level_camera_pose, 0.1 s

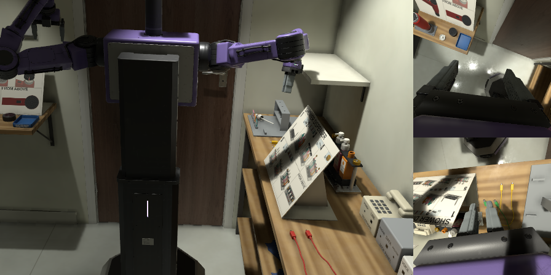R 368 536 1714, -12 96 -24, -14 22 96, 20. L -631 375 1766, -15 90 41, 97 7 21, 94. Base. Camera 828, 2 41 91, 100 -5 0
R592634678488596476486522596020 L342594691485590541597507521094 B500500500

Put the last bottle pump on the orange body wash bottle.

R591644694500597475455523586020
